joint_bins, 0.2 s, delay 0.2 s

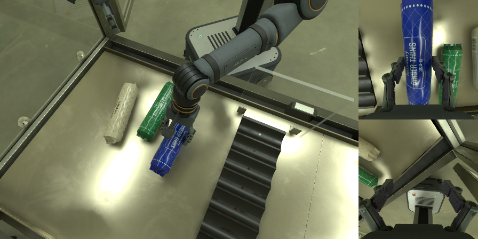R joints 61 -22 12 -3 -78 20, 580 42 166, -11 11 -99, -1 -99 -11, 106. L joints 11 35 67 30 -68 -147, 506 507 95, 23 13 -97, 70 -71 7, 62. Torso joints 514. Camera 566 730 698, -13 -41 -90, -94 34 -1

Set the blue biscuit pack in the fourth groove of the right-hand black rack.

129 128 127 128 129 128 255 121 135 130 131 132 156 119 128
